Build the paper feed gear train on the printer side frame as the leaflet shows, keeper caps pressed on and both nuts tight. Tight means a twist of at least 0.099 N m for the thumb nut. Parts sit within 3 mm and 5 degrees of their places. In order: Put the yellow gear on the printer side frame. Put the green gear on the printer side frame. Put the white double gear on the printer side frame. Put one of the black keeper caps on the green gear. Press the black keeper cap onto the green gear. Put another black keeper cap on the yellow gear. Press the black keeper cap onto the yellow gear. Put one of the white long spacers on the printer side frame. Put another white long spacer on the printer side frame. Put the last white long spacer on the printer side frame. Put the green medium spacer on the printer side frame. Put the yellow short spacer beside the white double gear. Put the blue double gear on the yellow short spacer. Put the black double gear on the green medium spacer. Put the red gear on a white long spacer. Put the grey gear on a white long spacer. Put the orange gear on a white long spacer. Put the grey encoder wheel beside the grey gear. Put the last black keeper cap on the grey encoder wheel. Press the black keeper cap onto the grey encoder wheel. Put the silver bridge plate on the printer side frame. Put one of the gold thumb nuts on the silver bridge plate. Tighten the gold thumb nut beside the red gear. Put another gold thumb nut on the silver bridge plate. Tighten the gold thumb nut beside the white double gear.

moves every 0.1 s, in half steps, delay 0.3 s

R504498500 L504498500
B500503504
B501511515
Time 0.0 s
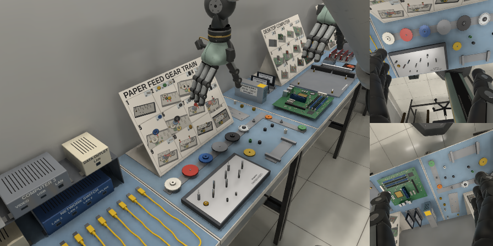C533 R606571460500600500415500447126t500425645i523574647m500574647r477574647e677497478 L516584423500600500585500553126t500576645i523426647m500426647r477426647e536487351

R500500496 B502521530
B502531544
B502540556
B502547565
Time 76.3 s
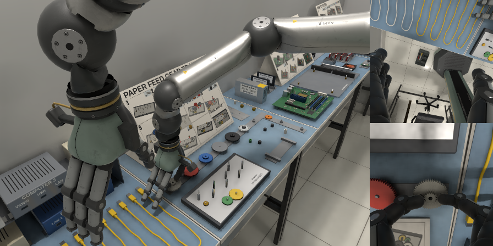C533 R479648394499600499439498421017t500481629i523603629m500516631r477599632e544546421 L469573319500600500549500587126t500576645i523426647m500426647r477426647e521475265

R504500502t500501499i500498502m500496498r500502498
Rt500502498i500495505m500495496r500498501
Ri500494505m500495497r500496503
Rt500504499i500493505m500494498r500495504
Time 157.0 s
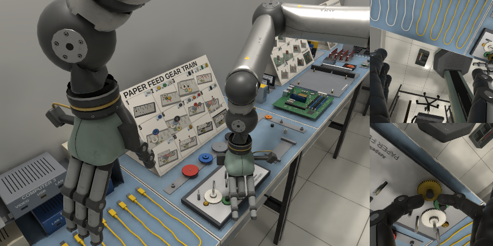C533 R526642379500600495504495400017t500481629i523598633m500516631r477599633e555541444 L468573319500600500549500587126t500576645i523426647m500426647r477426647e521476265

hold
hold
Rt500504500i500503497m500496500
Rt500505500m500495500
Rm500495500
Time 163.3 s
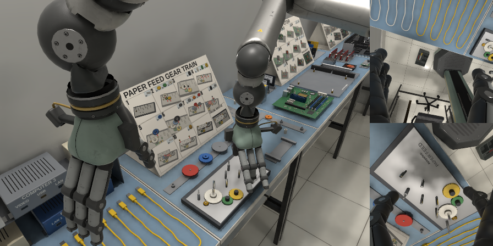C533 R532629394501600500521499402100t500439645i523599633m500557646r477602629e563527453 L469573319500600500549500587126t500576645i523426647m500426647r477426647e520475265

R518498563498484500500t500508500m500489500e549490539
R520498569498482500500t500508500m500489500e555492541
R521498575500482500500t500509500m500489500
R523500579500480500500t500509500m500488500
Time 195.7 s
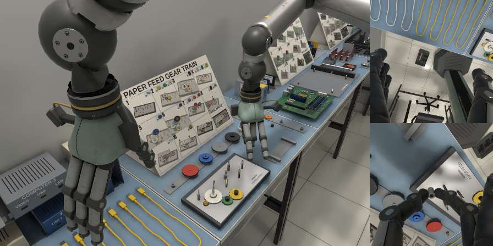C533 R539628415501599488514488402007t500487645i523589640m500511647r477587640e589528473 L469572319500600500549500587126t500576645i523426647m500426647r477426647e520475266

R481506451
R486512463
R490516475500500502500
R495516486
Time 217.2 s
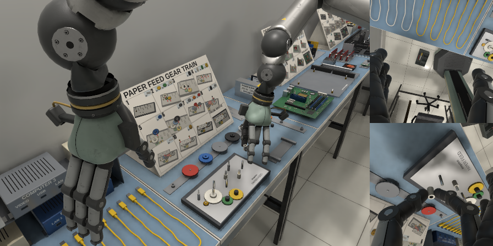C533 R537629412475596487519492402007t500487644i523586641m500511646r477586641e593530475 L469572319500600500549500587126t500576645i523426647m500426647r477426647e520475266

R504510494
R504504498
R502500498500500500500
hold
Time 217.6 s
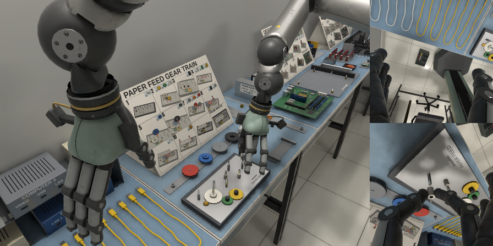C533 R535632407475596487519491402007t500487644i523586641m500511646r477586641e590532474 L469573319500600500549500587126t500576645i523426647m500426647r477426647e520475265

R502498500
hold
hold
R502500502
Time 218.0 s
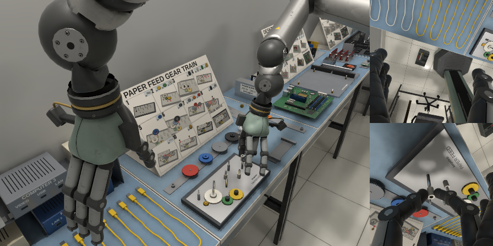C533 R535632407475596486519491402007t500487644i523586641m500511646r477586641e589533474 L469572319500600500549500587126t500576645i523426647m500426647r477426647e520475265

hold
R504500502
R504500500
hold
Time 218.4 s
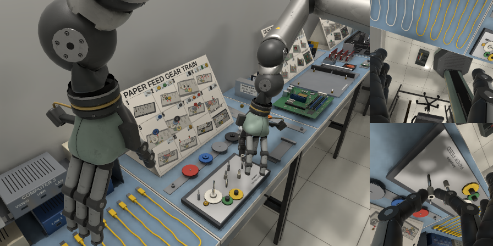C533 R535633407475596486519491402007t500487644i523586641m500511646r477586641e590533474 L469572319500600500549500587126t500576645i523426647m500426647r477426647e520475265

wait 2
R502500500
R502502502
R504502502
hold
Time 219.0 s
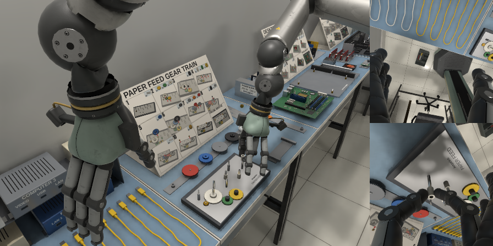C533 R535633407475596486519491402007t500487644i523586641m500511646r477586641e590533474 L469572319500600500549500587126t500576645i523426647m500426647r477426647e520475265

R504500500
hold
hold
hold
hold
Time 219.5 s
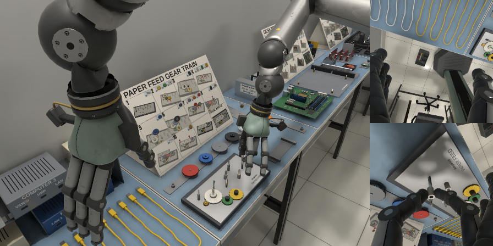C533 R536633408475596486519491402007t500487644i523586641m500511646r477586641e590533474 L469572319500600500549500587126t500576645i523426647m500426647r477426647e520475265

R500500498
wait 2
R502500498
hold
R502502498
R500504500
R502504500
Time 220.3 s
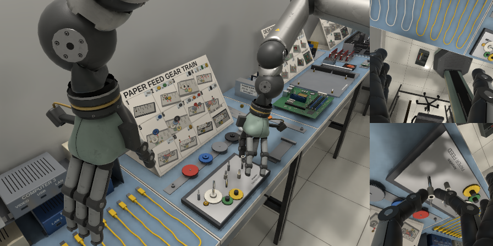C533 R535634407475596486519491402007t500487644i523586641m500511646r477586641e590534474 L469572319500600500549500587126t500576645i523426647m500426647r477426647e520475265

R502504500
R502506500
R502506500
R502506498
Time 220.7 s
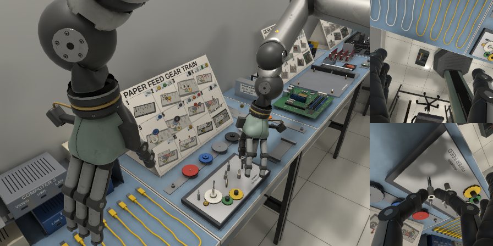C533 R535635407475596486519491402007t500487644i523586641m500511646r477586641e589534474 L469572319500600500549500587126t500576645i523426647m500426647r477426647e520475265

R502506498
R502506500
R502504500
R502504500
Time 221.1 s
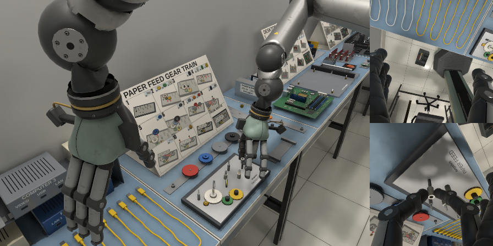C533 R535636407475596486519491402007t500487644i523586641m500511646r477586641e589536474 L469572319500600500549500587126t500576645i523426647m500426647r477426647e520475265

R502506500
R502506500
R502504500
R502506500
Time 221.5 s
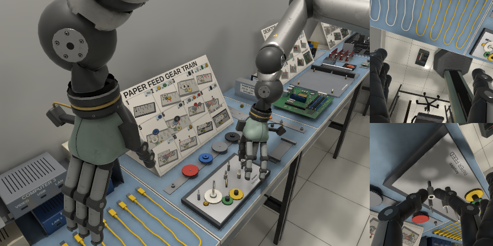C533 R535637407475596486519491402007t500487644i523586641m500511646r477586641e589536474 L469572319500600500549500587126t500576645i523426647m500426647r477426647e520475265

R502506500
R502506500e494498496
R502506500
R502506500
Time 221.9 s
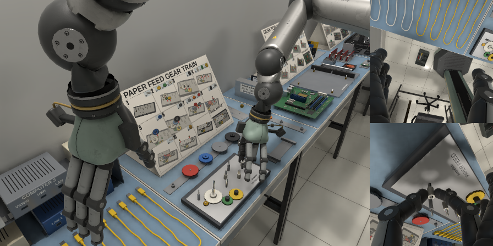C533 R535639407475596486519491402007t500487644i523586641m500511646r477586641e589538474 L469572319500600500549500587126t500576645i523426647m500426647r477426647e520475265

R502504500
R502504500
R502502500
R502502500
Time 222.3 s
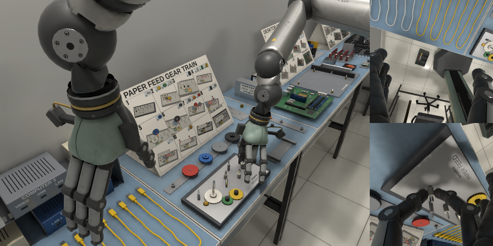C533 R535641407475596486519491402007t500487644i523586641m500511646r477586641e588538473 L469572319500600500549500587126t500576645i523426647m500426647r477426647e521475266

R502502500
hold
hold
hold
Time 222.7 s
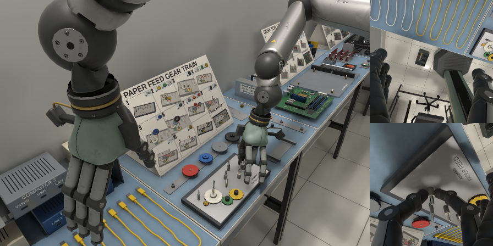C533 R535642407475596486519491402007t500487644i523586641m500511646r477586641e588538473 L469572319500600500549500587126t500576645i523426647m500426647r477426647e521475266

Rt500502499m500497499
Rt500501500m500499500
Rt500499500m500501500
Rt500499500
Rt500498500m500501500
Rt500498500m500501500
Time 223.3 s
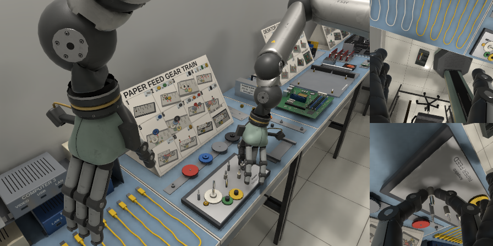C533 R535642407475596486519491402009t500486645i523586641m500512646r477586641e588538473 L469572319500600500549500587126t500576645i523426647m500426647r477426647e521475266

Rt500494500i500501499m500505500r500501499
Rt500492500i500509495m500506500r500508494
Rt500492500i500512492r500512492
Rt500493500i500512491r500512492
Rt500494500i500508493m500502500r500509493
Ri500506495r500505496
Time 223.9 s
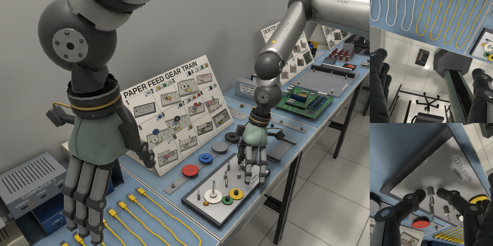C533 R535642407475596486519491402018t500481644i523591638m500517646r477590639e588538473 L469572319500600500549500587126t500576645i523426647m500426647r477426647e521475266

R502496500t500497501i500503498
R502490500t500499501i500502499r500504496
R502478500t500502501r500502498
R502464500t500504500r500502498
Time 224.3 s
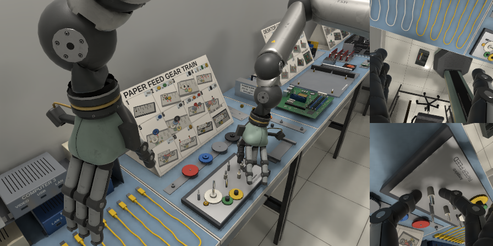C533 R535641407475596486519491402027t500475644i523602630m500519647r477600632e588538473 L469572319500600500549500587126t500576645i523426647m500426647r477426647e521475266

R502454506502502496500t500504500r500503497
R505452514505506490500
R509458521507508486500
R512470531507508484500
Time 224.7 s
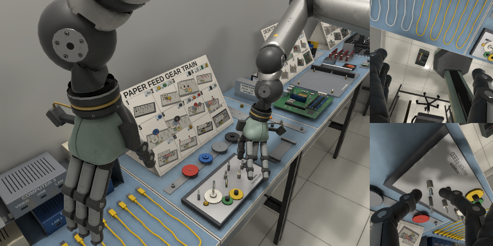C533 R536636408475596487519491402025t500477645i523603629m500519647r477600631e589536474 L469572319500600500549500587126t500576645i523426647m500426647r477426647e521475266

R512482531505506486500
R511490523503504490500
R509496513502502494500
hold
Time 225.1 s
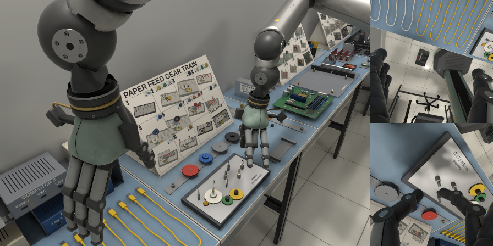C533 R537628413485599492513494401023t500478645i523602629m500519647r477600631e589528473 L469573319500600500549500587126t500576645i523426647m500426647r477426647e521475266

R502498500
hold
hold
hold
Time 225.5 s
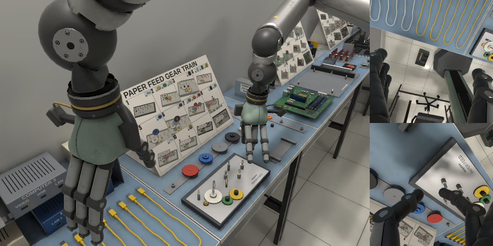C533 R539628416488599493512494401023t500479645i523602630m500519647r477600631e590527473 L469572319500600500549500587126t500576645i523426647m500426647r477426647e521475266

hold
Rt500492503m500508503
Rt500478505m500525505
Rt500456503m500542503
Rt500455499m500542498
Rt500464495m500533495
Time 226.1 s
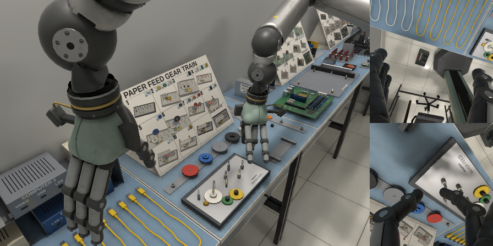C533 R539628416489599493512494401029t500476646i523602630m500523648r477600631e589527473 L469572319500600500549500587126t500576645i523426647m500426647r477426647e521475266

hold
Rt500489496
hold
hold
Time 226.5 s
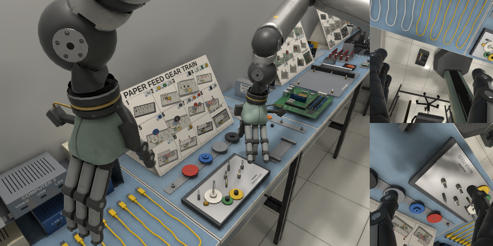C533 R539628415489599493512494401118t500432648i523602630m500568648r477600631e589527473 L469572319500600500549500587126t500576645i523426647m500426647r477426647e521475266

R502500504t500501500m500499500r500502498
R504500508t500505500m500495500e504494502
R507500516500502500500t500509500m500492500
R509498521500504498500t500510500m500490500
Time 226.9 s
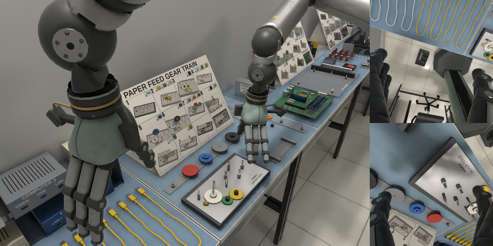C533 R539628416489599493512494401126t500425645i523602630m500573647r477600631e589527473 L469572319500600500549500587126t500576645i523426647m500426647r477426647e521475266

R512498529500504496500t500510499m500490499r500503497
R512498535502506496500t500508499m500490499
R515500541502508496500t500507500m500490500
R519502547502508494500t500506500m500489500
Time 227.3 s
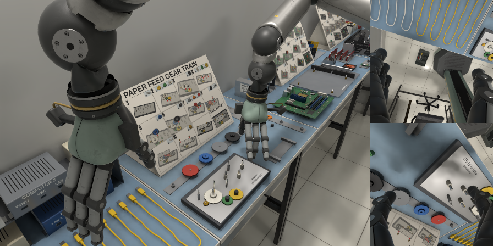C533 R540628420490599493510494401108t500436645i523602630m500562647r477599632e593526474 L469573319500600500549500587126t500576645i523426647m500426647r477426647e520475265

R521500553502508494500t500506500m500489500
R519500555502508494500t500507500m500488496
R522502557502510492500t500508500m500489492e529496508
R522504557502510492500t500509500m500489488
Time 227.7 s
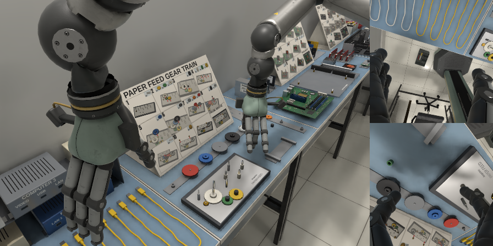C533 R543628429493600494504495400091t500442645i523602630m500551647r477599632e598527476 L469572319500600500549500587126t500576645i523426647m500426647r477426647e520475265

R519512553502508494500t500509498m500490487
R519524547502506496500t500509495m500490491
R516534537t500509492m500490496
R512540525t500509489m500490499
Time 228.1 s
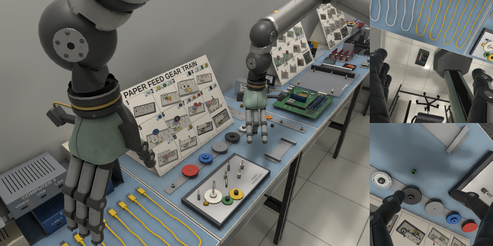C533 R548630443499600495497495400065t500452645i523602630m500534635r477599632e607527479 L469572319500600500549500587126t500576645i523426647m500426647r477426647e520475266

R507542512t500509487
R504538504t500510491m500494500
R504532500500500500500t500509495m500495500
R502524500t500507499
